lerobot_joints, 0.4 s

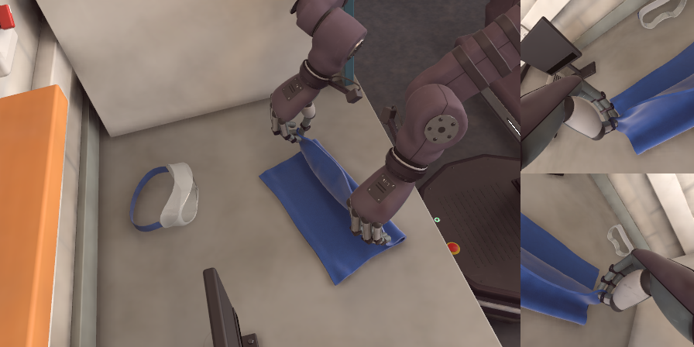R joints -26 53 2 59 134 -54 -150, 697 85 105, -4 -21 -98, 98 17 -8, 0, tips 15 36 140, 22 46 141, 4 46 141, -13 42 136, -27 45 121. L joints -14 19 -21 105 -36 27 34, 624 352 106, -9 -3 -100, -96 -27 10, 0, tips 16 -33 140, 23 -46 142, 7 -44 141, -13 -42 136, -28 -45 121. Torso joints 507. Camera 821 816 865, -2 -65 -76, -97 20 -14
{"right_j1.pos": -26.2, "right_j2.pos": 52.8, "right_j3.pos": 1.9, "right_j4.pos": 58.7, "right_j5.pos": 134.2, "right_j6.pos": -54.0, "right_j7.pos": -150.1, "right_grip.pos": 0, "right_thumb_x.pos": 14.6, "right_thumb_y.pos": 35.8, "right_thumb_z.pos": 140.2, "right_index_x.pos": 22.2, "right_index_y.pos": 46.2, "right_index_z.pos": 141.4, "right_middle_x.pos": 4.1, "right_middle_y.pos": 45.9, "right_middle_z.pos": 141.0, "right_ring_x.pos": -12.8, "right_ring_y.pos": 41.8, "right_ring_z.pos": 136.0, "right_little_x.pos": -27.2, "right_little_y.pos": 45.3, "right_little_z.pos": 121.1, "left_j1.pos": -13.6, "left_j2.pos": 18.7, "left_j3.pos": -21.3, "left_j4.pos": 105.4, "left_j5.pos": -36.1, "left_j6.pos": 27.0, "left_j7.pos": 33.6, "left_grip.pos": 0, "left_thumb_x.pos": 16.0, "left_thumb_y.pos": -32.6, "left_thumb_z.pos": 140.2, "left_index_x.pos": 22.6, "left_index_y.pos": -45.7, "left_index_z.pos": 142.4, "left_middle_x.pos": 6.7, "left_middle_y.pos": -43.8, "left_middle_z.pos": 140.8, "left_ring_x.pos": -12.6, "left_ring_y.pos": -42.3, "left_ring_z.pos": 136.1, "left_little_x.pos": -27.5, "left_little_y.pos": -45.2, "left_little_z.pos": 121.0, "t1.pos": 506.5}

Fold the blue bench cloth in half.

{"right_j1.pos": -26.0, "right_j2.pos": 53.5, "right_j3.pos": 2.1, "right_j4.pos": 56.9, "right_j5.pos": 134.6, "right_j6.pos": -54.8, "right_j7.pos": -151.1, "right_grip.pos": 0, "right_thumb_x.pos": 20.3, "right_thumb_y.pos": 76.8, "right_thumb_z.pos": 118.7, "right_index_x.pos": 17.3, "right_index_y.pos": 23.3, "right_index_z.pos": 128.4, "right_middle_x.pos": 4.9, "right_middle_y.pos": 33.1, "right_middle_z.pos": 134.0, "right_ring_x.pos": -12.7, "right_ring_y.pos": 42.5, "right_ring_z.pos": 136.0, "right_little_x.pos": -27.2, "right_little_y.pos": 46.0, "right_little_z.pos": 121.1, "left_j1.pos": -11.9, "left_j2.pos": 19.9, "left_j3.pos": -19.8, "left_j4.pos": 102.5, "left_j5.pos": -34.3, "left_j6.pos": 28.3, "left_j7.pos": 31.4, "left_grip.pos": 0, "left_thumb_x.pos": 19.9, "left_thumb_y.pos": -75.5, "left_thumb_z.pos": 119.0, "left_index_x.pos": 16.6, "left_index_y.pos": -20.4, "left_index_z.pos": 127.7, "left_middle_x.pos": 5.1, "left_middle_y.pos": -31.6, "left_middle_z.pos": 134.0, "left_ring_x.pos": -12.6, "left_ring_y.pos": -42.5, "left_ring_z.pos": 136.0, "left_little_x.pos": -27.5, "left_little_y.pos": -45.3, "left_little_z.pos": 121.0, "t1.pos": 506.5}
